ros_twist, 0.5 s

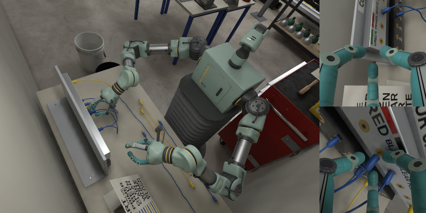R 650 -213 192, 77 0 -63, 31 -86 39, 31, tips 0 -23 147, 22 13 148, -20 12 147. L 612 71 293, 52 -69 -50, -85 -42 -32, 26, tips 0 21 147, 18 -11 147, -18 -10 146. Base. Camera 785 269 1018, -44 -35 -83, -81 55 20

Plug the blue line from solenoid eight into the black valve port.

right_twist: {linear: {x: -0.020, y: 0.002, z: -0.011}, angular: {x: 0.03, y: -0.58, z: 0.01}}
right_gripper: {position: 0.031}
right_thumb: {thumb_x: 0.000, thumb_y: 0.000, thumb_z: 0.000}
right_index: {index_x: -0.008, index_y: -0.003, index_z: -0.002}
right_middle: {middle_x: 0.000, middle_y: 0.000, middle_z: 0.000}
left_twist: {linear: {x: 0.000, y: 0.000, z: 0.000}, angular: {x: 0.00, y: 0.00, z: 0.00}}
left_gripper: {position: 0.026}
left_thumb: {thumb_x: 0.000, thumb_y: 0.000, thumb_z: 0.000}
left_index: {index_x: 0.000, index_y: 0.000, index_z: 0.000}
left_middle: {middle_x: 0.000, middle_y: 0.000, middle_z: 0.000}
cmd_vel: {linear: {x: 0.000, y: 0.000}, angular: {z: 0.000}}
